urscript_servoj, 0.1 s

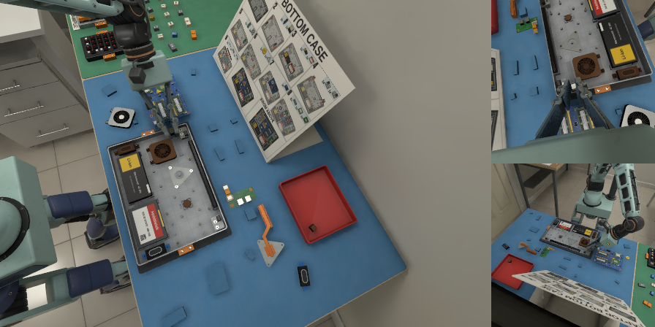R joints -16 32 16 100 -36 73 -37, 463 93 41, -2 -52 -85, -100 5 -1, 12. Torso joints 229. Camera 451 -280 632, 24 30 -92, 89 -45 8
servoj([-0.2856, 0.5593, 0.2796, 1.7465, -0.6284, 1.2679, -0.6456])
rq_move(232)
set_torso([0.229])

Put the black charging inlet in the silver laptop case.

servoj([-0.2911, 0.5656, 0.2763, 1.7485, -0.6345, 1.2642, -0.6356])
rq_move(239)
